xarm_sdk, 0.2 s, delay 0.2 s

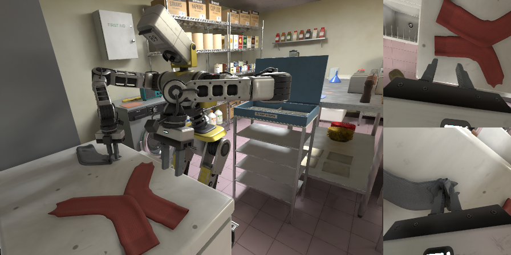R 430 -94 867, 4 -4 -100, -70 71 -5, 14. L 441 350 983, 18 1 -98, 2 -100 -1, 45. Base. Camera 717 722 1266, -66 -67 -34, -70 71 -6
right.set_servo_cartesian([430.3, -94.5, 866.8, -176.9, 0.0, -135.3])
right.set_gripper_position(108)
left.set_servo_cartesian([441.5, 349.6, 983.3, -179.7, -10.2, 1.2])
left.set_gripper_position(349)
base.move(0.0, 0.0, 0.0)

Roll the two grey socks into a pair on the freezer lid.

right.set_servo_cartesian([433.5, -99.9, 864.0, -177.3, -0.3, -135.3])
right.set_gripper_position(52)
left.set_servo_cartesian([442.0, 349.4, 983.3, -179.7, -10.1, 1.2])
base.move(-0.1, 0.0, 0.0)
